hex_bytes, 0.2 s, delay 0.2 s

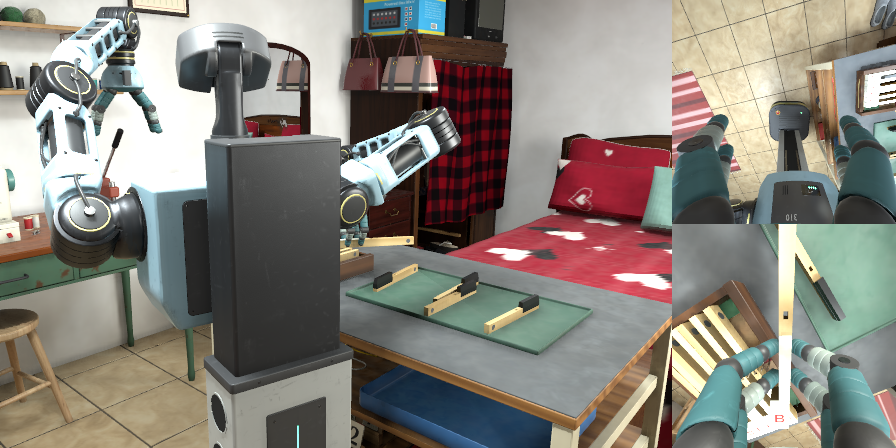R 46 400 1528, 0 100 0, 30 0 -95, 7, tips 19 -10 132, 19 13 131, -19 12 131, -19 -11 130. L -464 92 1314, 0 100 0, 83 0 56, 112, tips 19 66 131, 19 -66 131, -19 -66 131, -19 66 131. Base. Camera 520, 0 23 97, 100 0 0

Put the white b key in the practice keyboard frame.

6ED7C881D8027EF64DFFF800800800800800800800800800800800800800800800800800800000800800800800800800800800800800800800800800800
